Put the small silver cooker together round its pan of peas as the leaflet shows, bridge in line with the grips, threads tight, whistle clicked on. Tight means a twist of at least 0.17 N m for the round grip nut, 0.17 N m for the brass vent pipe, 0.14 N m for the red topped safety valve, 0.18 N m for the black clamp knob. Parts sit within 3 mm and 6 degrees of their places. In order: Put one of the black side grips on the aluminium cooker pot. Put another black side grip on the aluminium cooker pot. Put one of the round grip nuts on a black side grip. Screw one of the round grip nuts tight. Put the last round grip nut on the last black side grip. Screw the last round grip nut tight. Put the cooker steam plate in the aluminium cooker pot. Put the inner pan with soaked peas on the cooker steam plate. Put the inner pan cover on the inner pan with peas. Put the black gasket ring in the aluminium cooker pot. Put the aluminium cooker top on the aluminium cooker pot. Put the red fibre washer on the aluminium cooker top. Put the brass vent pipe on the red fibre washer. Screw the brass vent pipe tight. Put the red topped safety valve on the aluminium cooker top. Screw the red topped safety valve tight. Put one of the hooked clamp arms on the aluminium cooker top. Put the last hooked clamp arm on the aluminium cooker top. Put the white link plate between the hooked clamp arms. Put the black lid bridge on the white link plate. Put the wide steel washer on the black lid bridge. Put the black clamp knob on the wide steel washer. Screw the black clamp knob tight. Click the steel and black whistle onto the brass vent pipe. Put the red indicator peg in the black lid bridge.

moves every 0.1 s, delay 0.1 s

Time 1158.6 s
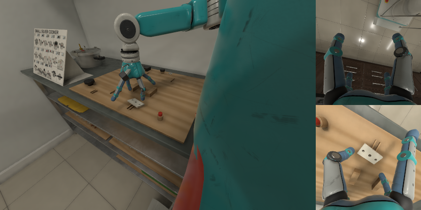C538 R477557343500600499435501576084t500451623i593500611m500548623r404500609e547491359 L414536192500600499587501550126t500573623i573500623m500427623r427500623e406467121 E440538

R500504499500501500500
R499504500500501500500
R500504500500501500500
R499503499500501500500
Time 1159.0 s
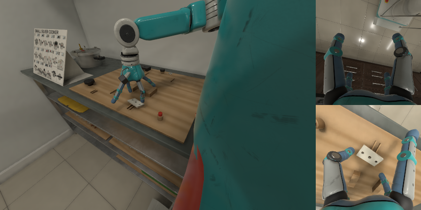C538 R477559343500600499437501577084t500451623i593500611m500548623r404500609e547493358 L414536192500600499587501550126t500573623i573500623m500427623r427500623e406467121 E440538

R499503499500501500500
R500504499500501500500
R500504499500501500500
R500504499500501500500
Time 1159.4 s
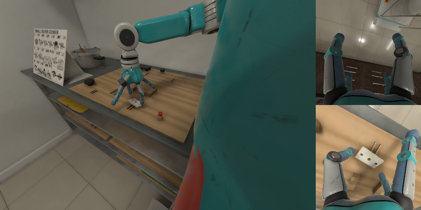C538 R477562343500600499438501578084t500451623i593500611m500548623r404500609e546494358 L414536192500600499587501550126t500573623i573500623m500427623r427500623e406467121 E440538

R500504499
R500505499
R500505500
R501504500
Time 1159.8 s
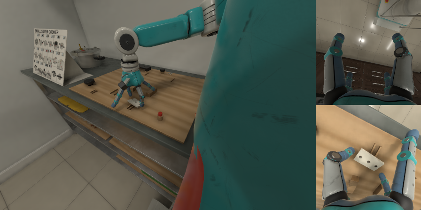C538 R476564342500600498438501579084t500451623i593500611m500548623r404500609e545496357 L414536192500600499587501550126t500573623i573500623m500427623r427500623e406467121 E440538

R501503500
R501502500
hold
R500499500
